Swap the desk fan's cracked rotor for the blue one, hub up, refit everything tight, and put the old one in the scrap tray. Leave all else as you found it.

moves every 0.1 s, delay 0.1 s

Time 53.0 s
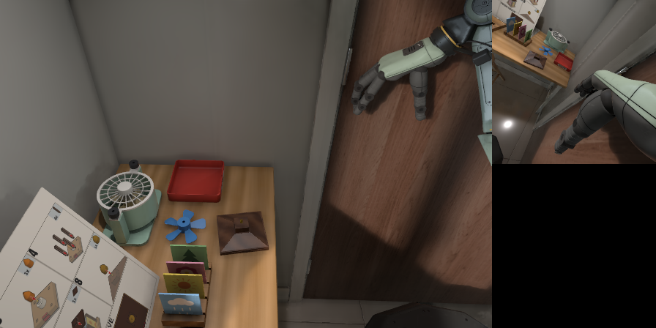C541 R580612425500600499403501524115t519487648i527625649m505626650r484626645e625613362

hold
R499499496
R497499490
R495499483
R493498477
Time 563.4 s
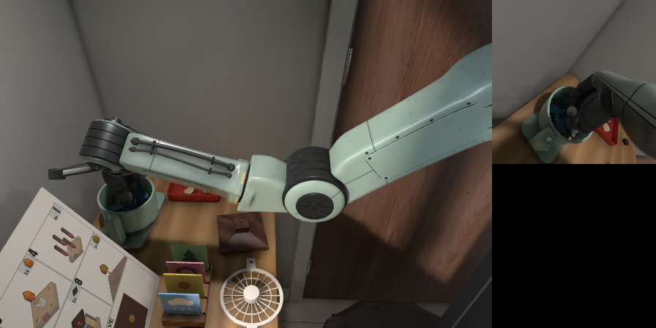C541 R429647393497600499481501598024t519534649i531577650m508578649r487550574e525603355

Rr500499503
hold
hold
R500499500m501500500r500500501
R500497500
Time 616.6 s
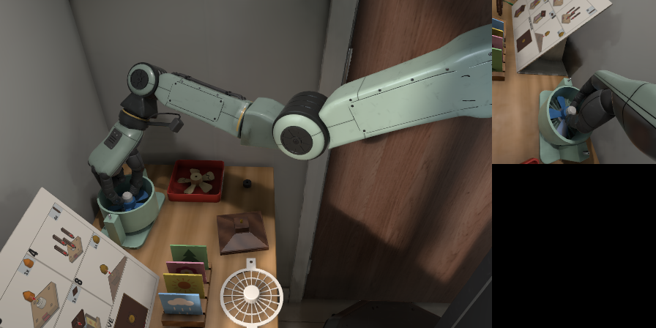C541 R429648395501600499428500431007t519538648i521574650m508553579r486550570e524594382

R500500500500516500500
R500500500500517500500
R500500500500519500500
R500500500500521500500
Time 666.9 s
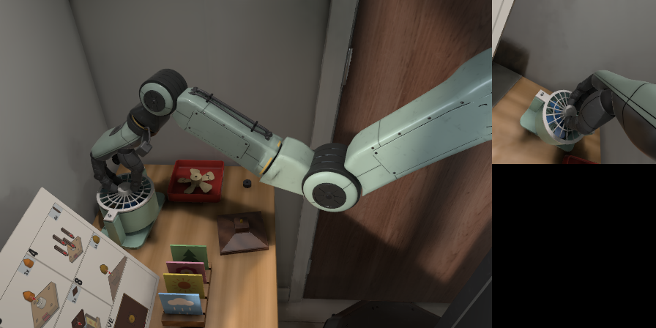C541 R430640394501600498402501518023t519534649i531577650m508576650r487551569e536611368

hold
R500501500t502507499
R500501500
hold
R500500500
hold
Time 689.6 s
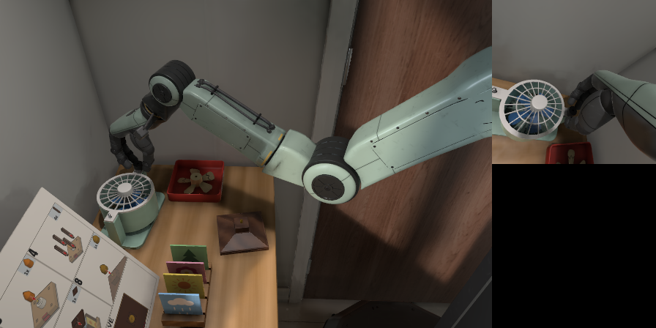C541 R433640412499600499408500540027t519533649i531579650m508579650r487548579e537610373

R500500500499472501500
R500500501499474501500
R500500501499478500500
R499499500500484499500
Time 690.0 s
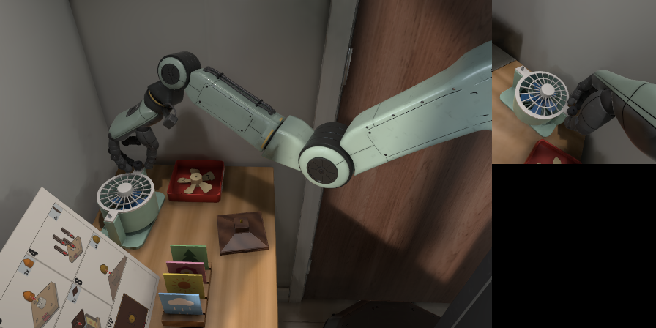C541 R434641413500600499400499496027t519533649i531579650m508579650r487548579e536607380

R500499500500491499500
hold
hold
hold
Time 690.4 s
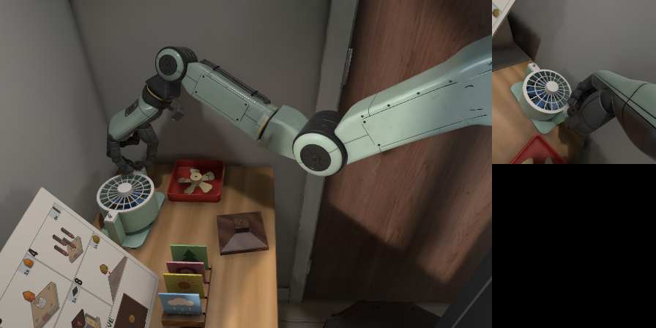C541 R434640413501600499402501480027t519533649i531579650m508579650r487548579e534603383

R499501501t500502500i500498500m500498500
Rt500505500i500495500m500495500
R499500501
Rt500504500i500495500m500495500
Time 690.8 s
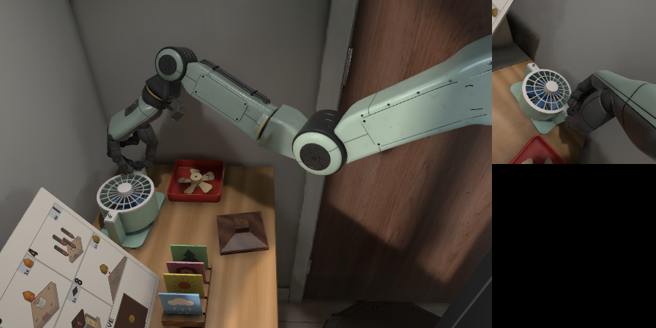C541 R433641413501600499402501480021t519536649i531576650m508576650r487548579e534603383

Rt500504500i500495500m500495500
Rt500499500i500495500m500495500
Ri499500500m500495500
Rt500502500i499498500m501500500
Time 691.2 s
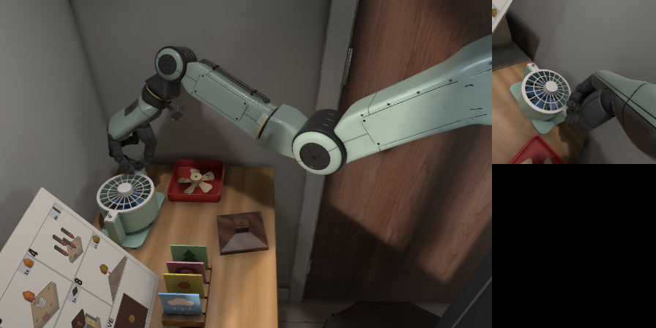C541 R433640413501600499402500480015t519536649i531572651m508570650r487548579e534603383

R501500500500501500500t501507499i499496499m500499499r500500499
R501500500500505500500t501506499r500500497
R500500500500509500500m500498499r500500496
R500500500500513500500
R500500500500516500500r500501497
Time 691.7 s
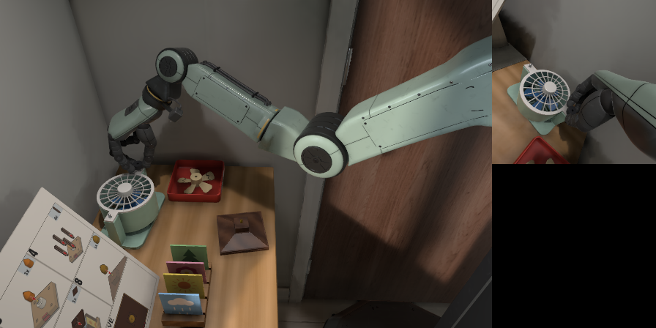C541 R433640413501600498401500488014t519538649i531572651m508570650r487549577e535604382

R501500500500518500500
R501500500500519500500r500501498
R500500499500521499500t501505499m500497499
R500500499500523499500r500500498
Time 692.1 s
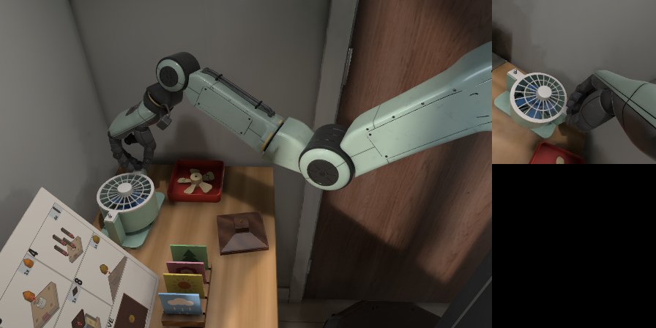C541 R433640413500600498401500515014t519538649i531572651m508570650r487550574e537608378

R500500499501524500500
R500500499501525500500
R500500499500525500500
R500500499500525500500
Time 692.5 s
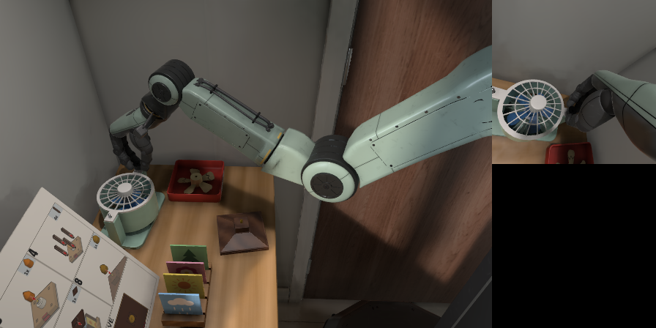C541 R433640413499600498413501550014t519538649i531572651m508570650r487550572e537610372

R500500499500525500500
R500500499500525500500
R500500499500524499500
R499500499500523499500
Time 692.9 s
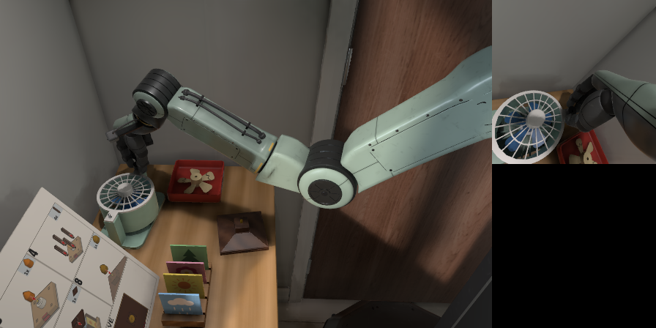C541 R433640412498600497439501579014t519538649i531571651m508570650r487550572e534609368

R499500499500522500500
R500500499500521500500
R499500499500519499500
R499500499500516499500t502506499r500501499
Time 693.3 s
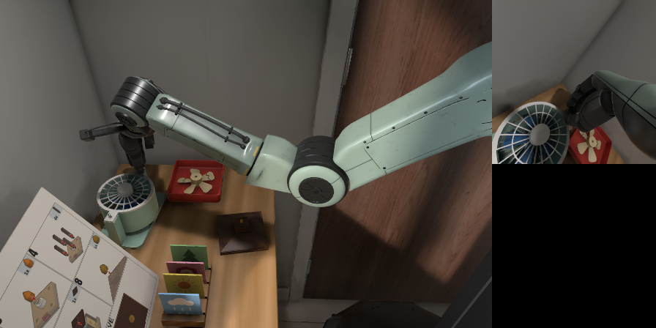C541 R432640412496600498469501595014t519538649i531571650m508570650r487550572e528605365

R500500499500513500500
R500500499500511500500
R499500499500506499500
R499500499500502499500
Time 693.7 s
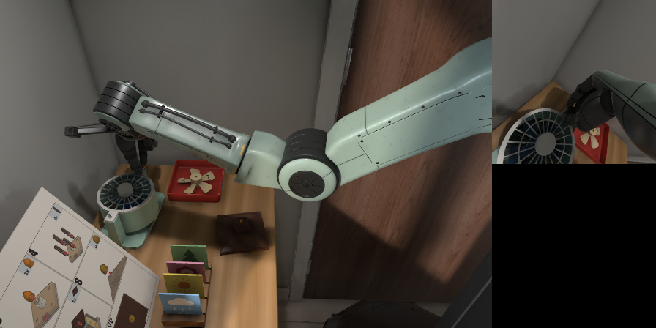C541 R432640412496600499491501600013t519538649i531571651m508570650r487550571e523600364

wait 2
Rt501503499i500498499m500499499
Rt500499500i500499500m500499500
Ri500501500m500501500
Rt500499500
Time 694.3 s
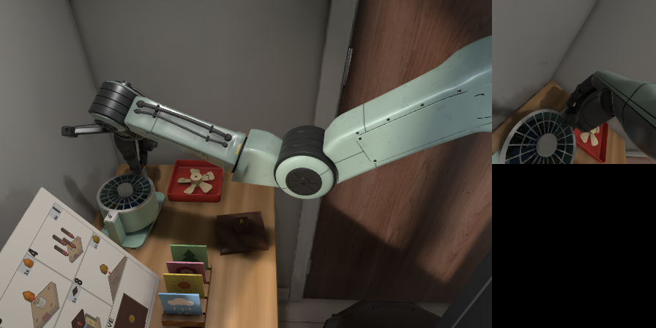C541 R432640412497600499492501600016t518537649i531572651m508571650r487551571e523599364

Rt500499500i500501500m500501500
Rt500498500i500501500m500502500
Rt500495500i499506500m500506500
Rt501495500i499507500m500510500r500499504
Rt501498500r500499506
Ri500502500m500503500r500499506
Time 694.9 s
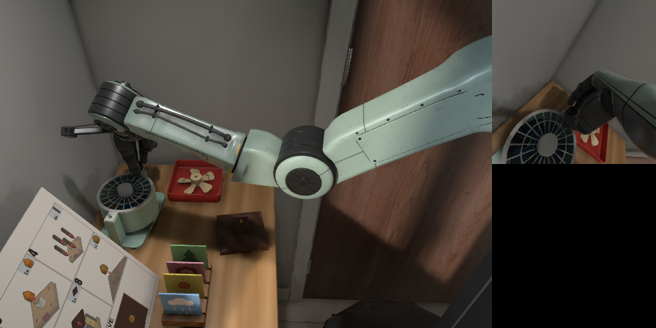C541 R432641412497600499492501600028t519532649i530579651m508579650r487550573e522599364

Ri500500499m500499499r500499505
hold
Rm500499500
hold
hold
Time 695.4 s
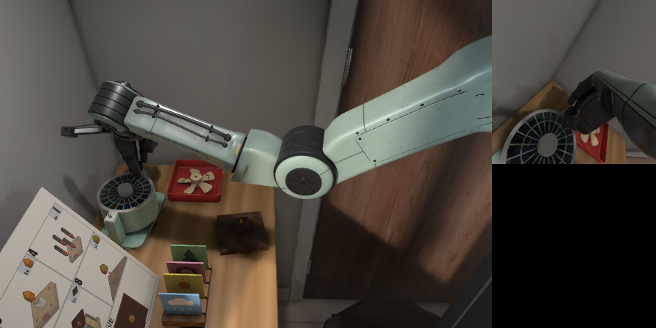C541 R432640412497600499492501600028t519532649i530579650m508580650r487549579e522599364

R500500501500493500500
R501500501500485500500
R501500500500479500500
R501500500500475501500
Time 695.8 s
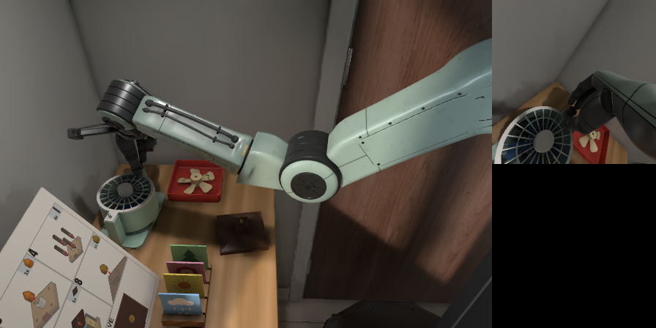C541 R432641412498600498477501597028t519532649i530579650m508580650r487549579e525602365

R501500501500472501500
R501500500501470501500
R500500500501467501500
R500500500500465500500
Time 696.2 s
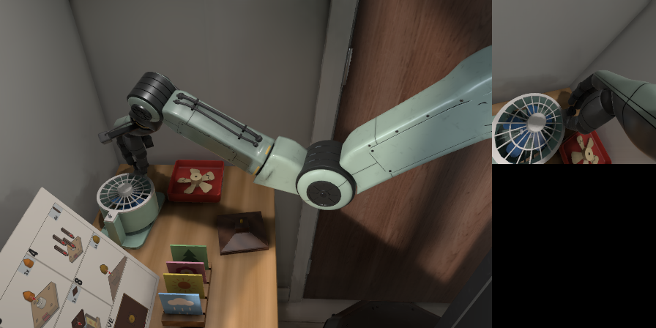C541 R433640412498600498437500578028t519532649i530579650m508580650r487549579e533609367

R501500502500466500500
R501500502500467501500
R501500501499467501500
R500500500499468501500
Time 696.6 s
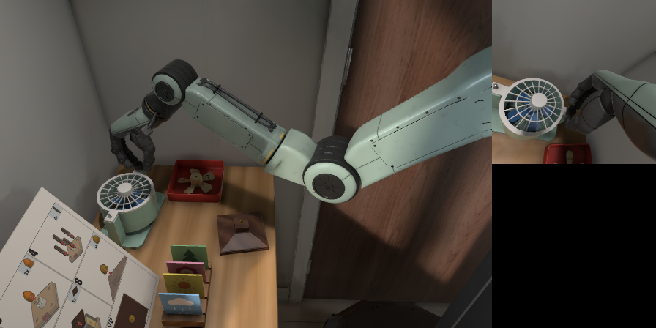C541 R433640413499600499407499535028t519532649i530579650m508580650r487549579e538611373

R500500500500471501500
R500500500500473500500
R500500501499478499500
R499500501499483498500
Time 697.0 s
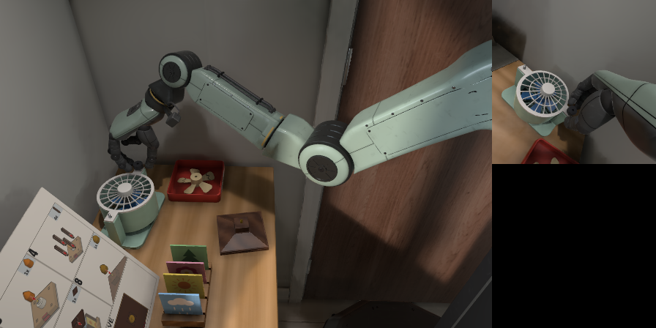C541 R434640413499600499400499492028t519532649i530579650m508580650r487549579e537607380

R499500501500490499500
hold
hold
R500500499t500503500m500498500
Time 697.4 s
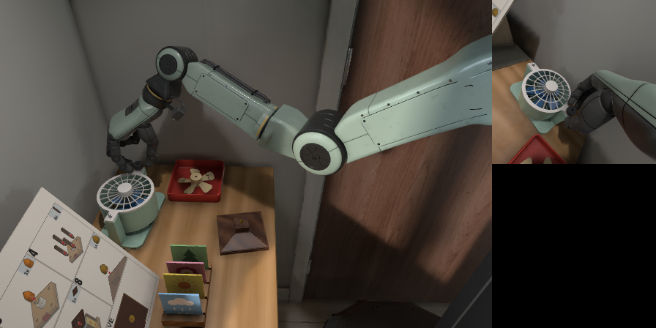C541 R433640414500600499402500480028t519532649i530579650m508580650r487549579e534603383

Rt500506500i500496500m500495500
R500501499t500506500m500495500
Rt500506500i500496500m500495500
Rt500506500i500496500m500495500
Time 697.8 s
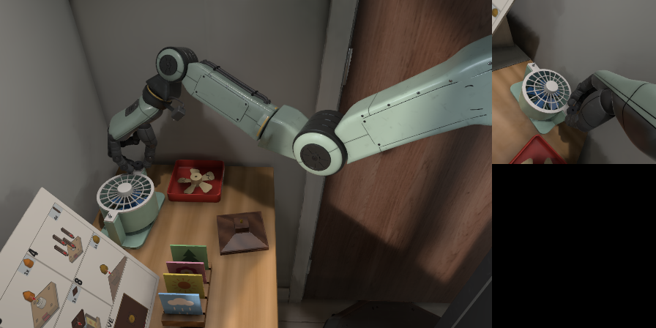C541 R433641413500600499402500480018t519538649i530576650m508575650r487549579e534603383

Rt500501499i500496500m500495500
Ri500495500m500499499
Rt501506499i500499500m500498499
R500500500t501510498m500497498r500500498
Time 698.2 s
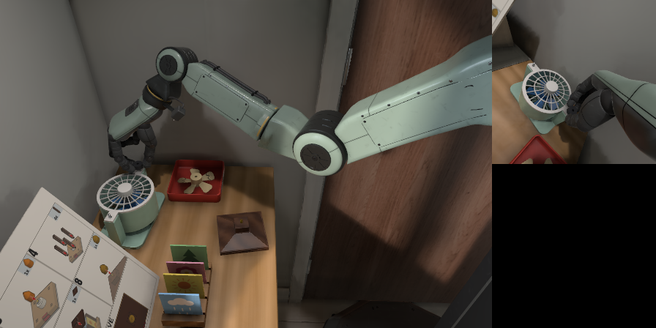C541 R433641413500600499402500480015t519538649i531572650m508572650r487549579e534603383

R500500500500504499500t501509498r500500496
R500500500500509499500t501507498i500499499m499497499
R499500499500513500500r500500497
R499500499500516500500r500501497
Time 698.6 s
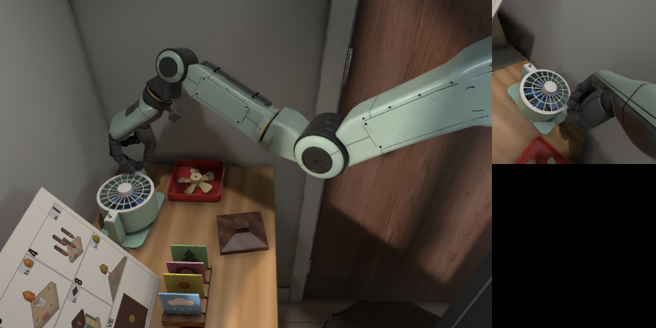C541 R434641413501600498401501490014t519540649i531574650m508572650r487549576e534604382

R500500500500518500500t501508498
R500500500500520500500r500501498
R500500499500522500500i499498499r500501498
R500500499500523500500
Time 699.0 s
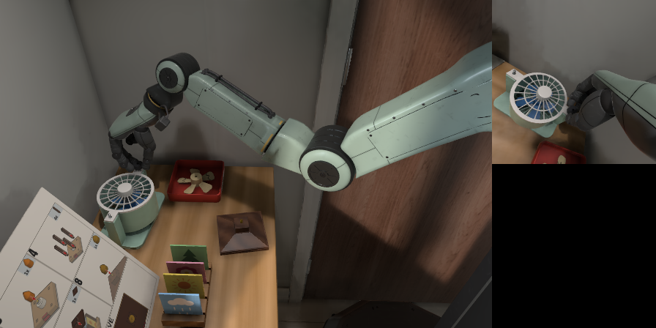C541 R434641413501600497402501518013t519540649i531574650m508572650r487550573e537608378

R500500499501524500500
R500500500501525500500
R499499500500526500500
R499499500500526500500
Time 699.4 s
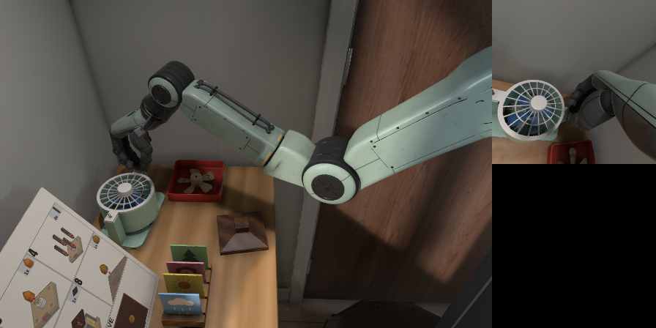C541 R433641412499600497415501553013t519540649i531574649m508572650r487550571e537610372

R500500500500525500500
R499499500500525500500
R499499500500525499500
R500500500500524499500
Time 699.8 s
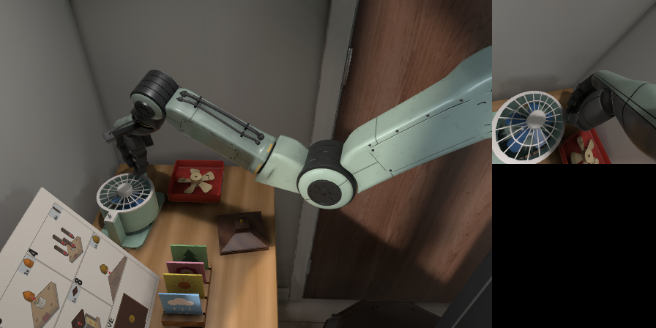C541 R433641412498600497442501581013t519540649i531574649m508572650r487550571e534609368

R500500500500522500500
R500500500500521500500
R500500500500519499500
R500500500501517499500t502505499
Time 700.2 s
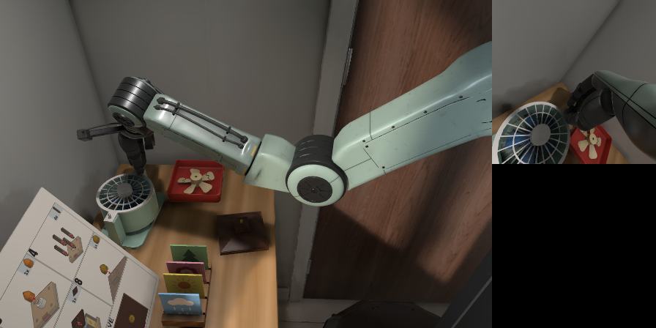C541 R432641412497600497472502596013t518540649i531574649m508572650r487550571e528605365

R500500500501514500500r500499501
R500500500500511500500
R500500501500506500500
hold
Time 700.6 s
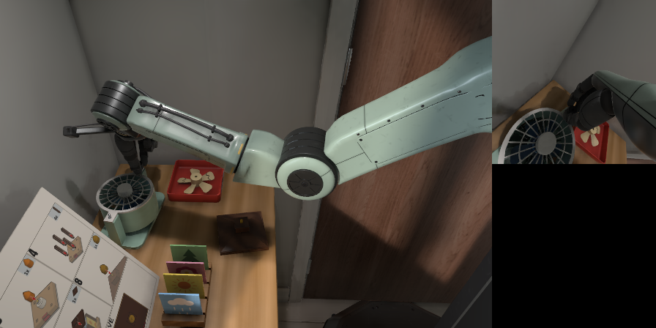C541 R432641412497600498491502600014t519540649i531574649m508572650r487549572e523600364

hold
Rt501505499i500498500m500499500
Rt500502500i500499500
Rt500499500i500501500m500501500
hold
Rt500499500i500502500m500501500
Rt500499500m500502500
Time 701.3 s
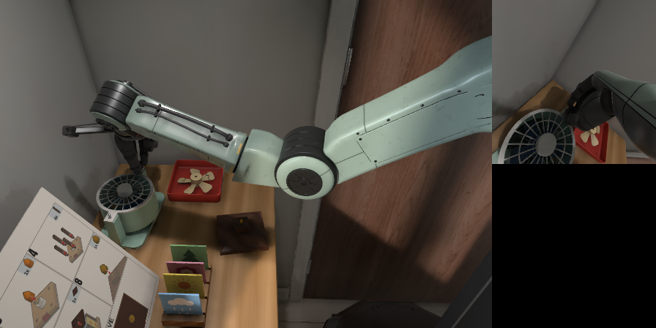C541 R432641412497600498491502600016t519538649i531575650m508572650r487549572e523599364

Rt500497500i500503500m500504500
Rt500493499i500505500m500506500r500500502
R500500499t501493499r500499505
Ri500502500r500499505
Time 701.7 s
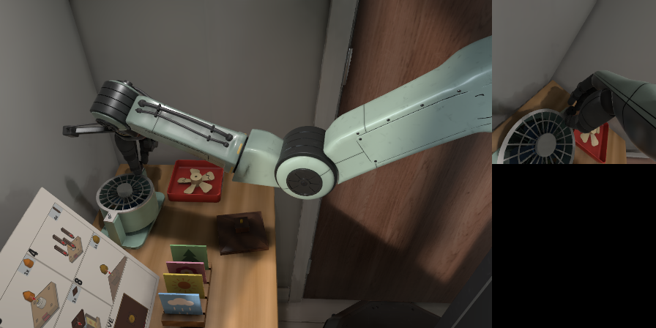C541 R432641412497600498492502600025t519534649i531579650m508577650r487549573e523599365

Rt501500500r500499504
Rt500502500i500499500r500500503
hold
hold
R500500500500493500500
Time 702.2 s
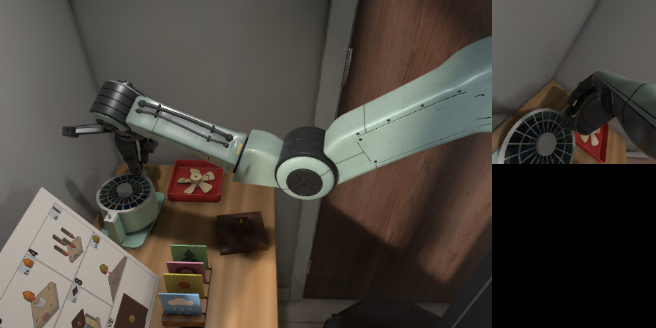C541 R432641412497600498491502600027t520533648i531579650m508579650r487548579e523600364

R500500500500486500500
R501500501500480500500
R500499501500475500500
R500500501501472501500
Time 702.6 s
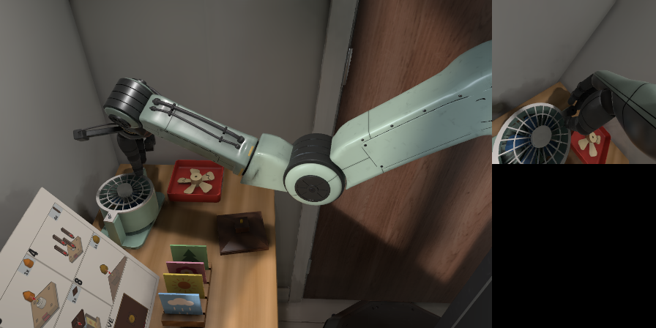C541 R433641412498600497468502595027t520533648i531579650m508579650r487548580e527604365

R501500500501470501500
R501500500500467501500
R500500501500465501500
R501500502500465501500
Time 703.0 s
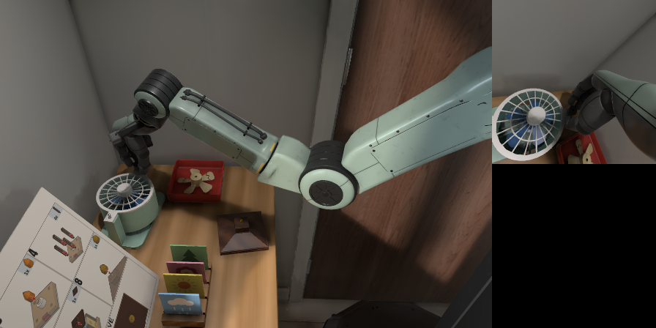C541 R433641412498600498427500568027t519533648i531579650m508579650r487548580e535610368

R500499502500466501500
R500500501500467501500
R500499500500468501500
R500499500499471500500
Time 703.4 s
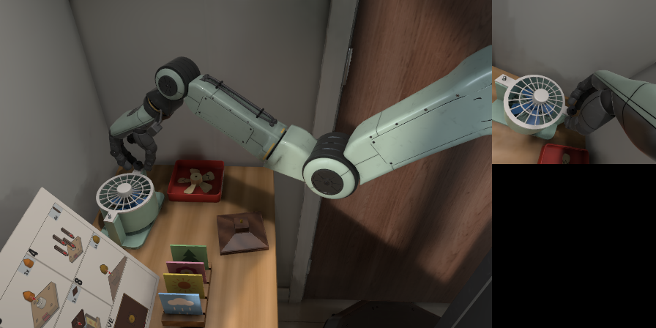C541 R433641413499600499403499523027t519533648i531579650m508579650r487548580e538610375

R500500501499474500500
R500500501500478499500
R500499500500483498500
R500499500500491499500
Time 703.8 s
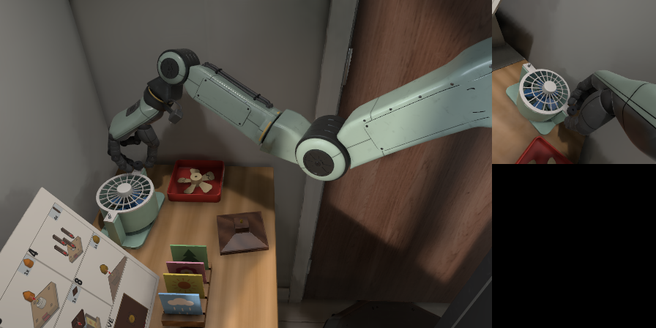C541 R434640413500600499401500485027t519533648i531579650m508579650r487548580e535605382

R500500500
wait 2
Rt500503500i500498500m501496499
R499500500t500504500i500496500m501495499
R499500499t500504500m500495500
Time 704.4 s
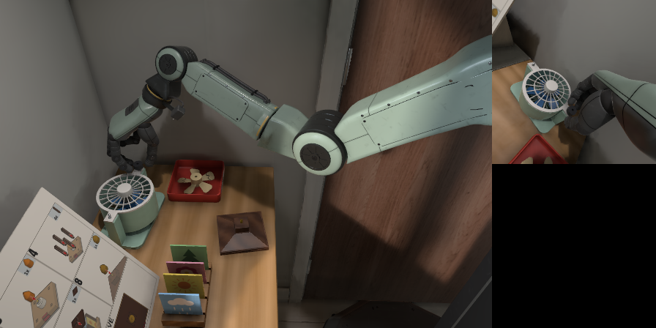C541 R434640413501600499402501481026t520533648i531579650m508578650r487548580e534603383

Rt500504500i500496500m500496500
Rt500503500i500496500m500496500
Rt500503500i500496500m500500501
Rt500499500i500496500m500501500
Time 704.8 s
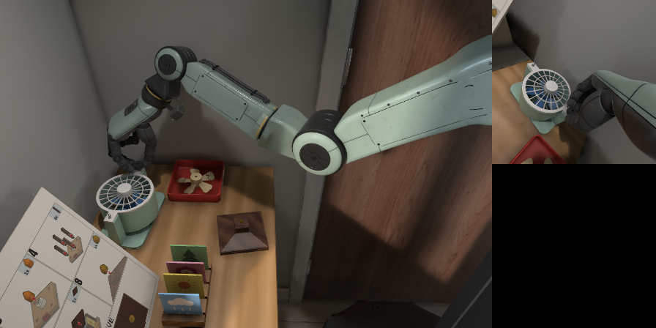C541 R433640413501600499402501481016t520538649i531574650m508573650r487548580e534603383

Rt500501500i499500500m500498499
Rt500504499i499499500m500496499r500500498
Rm500497499r500500496
Ri500498499
Rr500500497
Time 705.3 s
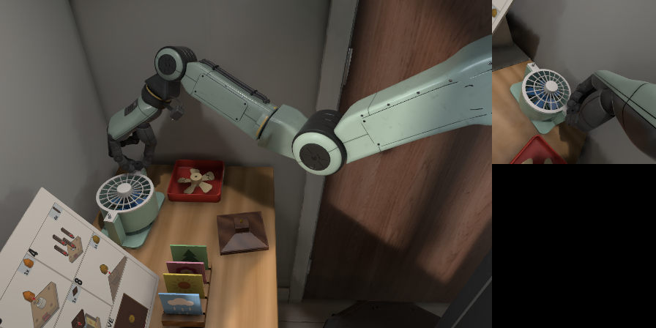C541 R433640413501600499402501481015t520538649i530573650m508572650r487549578e534603383

Rr500501498
Rr500501498
R500500500
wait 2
R500500500500502500500
R500500500500506500500
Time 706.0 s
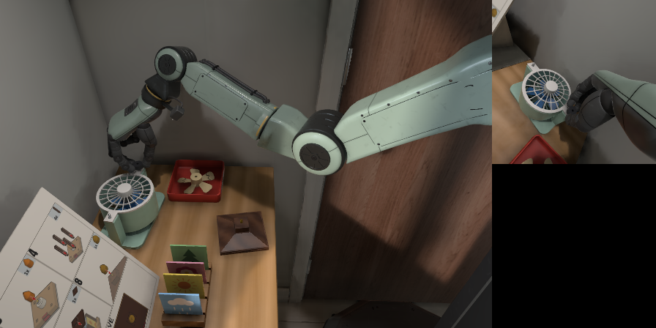C541 R433640413501600499402501481015t520538649i531573650m508572650r487549574e534603383

R500500500500511500500
R500500500500515500500
R500500500500517500500
R500500500501519500500
